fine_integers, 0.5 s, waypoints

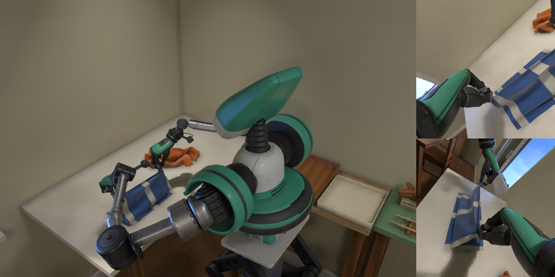R 561 -81 119, 5 15 -99, 33 93 16, 0, tips 14 42 125, 25 53 127, 5 47 126, -10 43 56, -22 42 51. L 561 168 126, 9 -1 -100, -99 13 -9, 0, tips 15 -39 126, 24 -50 125, 8 -50 127, -10 -43 56, -22 -42 51. Base. Camera -424 848 1072, 52 -68 -51, -79 -61 0
56094,-8089,11940,5264,30641,2467,0,1413,4248,12542,2505,5294,12651,502,4734,12602,-972,4291,5576,-2179,4177,5094,56131,16770,12559,-20280,23211,-994,0,1483,-3863,12631,2427,-4967,12541,832,-4951,12681,-968,-4327,5567,-2180,-4191,5106,0,0,0

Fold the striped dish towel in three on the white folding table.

53347,-8227,13951,5246,30671,2458,0,1644,6404,11715,2044,3863,12082,499,3791,12074,-979,4250,5584,-2146,4178,5093,53164,16852,14970,-20123,23016,-1473,0,1738,-6387,11699,2150,-4094,12161,551,-3902,12101,-978,-4351,5548,-2127,-4114,5133,-17,-1,0
